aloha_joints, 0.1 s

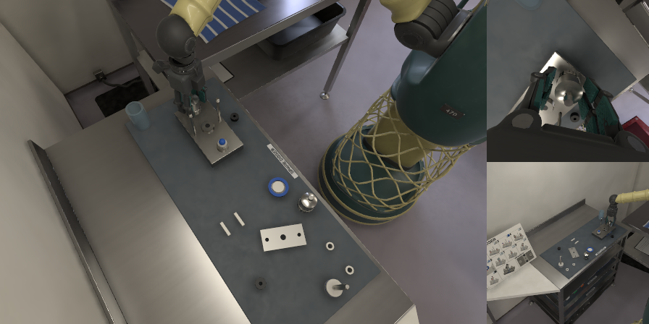R joints 157 45 0 93 -46 -64 -97, 695 -600 78, 0 0 -100, -99 -17 0, 52. Torso joints 524. Camera 995 -165 755, -34 -26 -90, -64 76 2
[2.735, 0.789, 0.000, 1.624, -0.807, -1.124, -1.699, 0.46, 0.524]

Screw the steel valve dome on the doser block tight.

[2.730, 0.858, 0.073, 1.624, -0.894, -1.180, -2.104, 0.46, 0.524]
